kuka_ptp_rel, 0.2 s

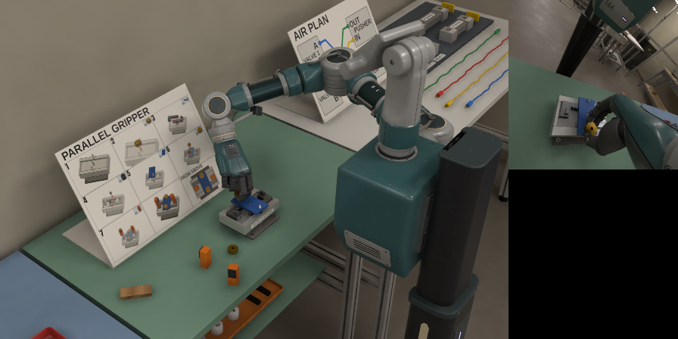R joints 93 27 -102 83 130 -86 -104, 473 -23 78, 1 0 -100, -90 44 -1, 17, tips 15 31 124, 24 62 125, 6 63 126, -10 40 61, -21 40 55. Torso joints 624. Base. Camera -443 1046 1162, 51 -63 -59, -78 -63 0

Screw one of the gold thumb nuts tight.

PTP_REL {A1 1.86, A2 7.22, A3 -2.18, A4 8.17, A5 0.19, A6 16.09, A7 19.00}
GRIP(1.8)
SET_ring({ring_x 0.1, ring_y 0.9, ring_z -1.7})
SET_little({little_x 0.1, little_y -0.2, little_z -1.3})
SET_torso({t1 -1.6})
